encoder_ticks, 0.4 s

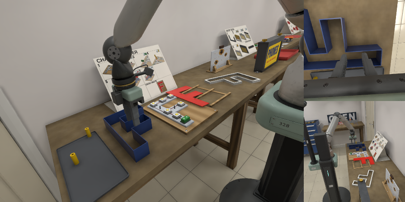R joints 43 37 1 102 -1 41 -41, 424 -355 879, -1 0 -100, 1 100 0, 33. Torso joints 520. Camera 608 34 1148, -51 -73 -44, -78 62 -12
2538,2472,2055,3207,2036,2515,1577,33,520

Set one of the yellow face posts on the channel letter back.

2497,2579,2055,2992,2037,2620,1615,33,520
